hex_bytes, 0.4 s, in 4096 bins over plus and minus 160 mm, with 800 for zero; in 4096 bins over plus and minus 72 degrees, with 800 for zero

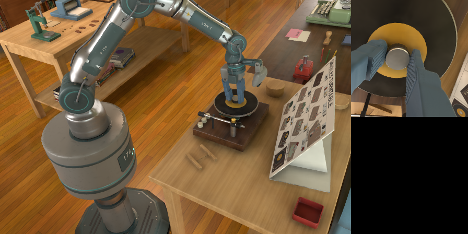R 181 769 1015, 10 99 -7, 83 -12 -55, 32. Base. Camera 876, -7 63 77, 99 10 0

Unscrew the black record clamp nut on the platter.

8997BF7F78018AF25EB9E800800800
